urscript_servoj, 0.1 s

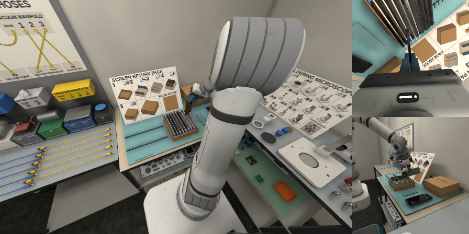R joints 38 7 120 41 51 -38, 475 -185 165, 44 30 -85, 32 83 46, 6. Torso joints 380. Base. Head -23 46. Camera -2 119 612, 64 -27 -72, -39 -92 0
servoj([0.6689, 0.1160, 2.0869, 0.7079, 0.8889, -0.6700])
rq_move(242)
set_torso([0.380])
set_base([0.000, 0.000, 0.0000])
set_head([-0.3994, 0.8094])

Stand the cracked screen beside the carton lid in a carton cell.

servoj([0.6044, 0.0918, 2.0675, 0.5358, 0.9122, -0.5811])
rq_move(255)
set_base([0.000, 0.000, -0.0001])
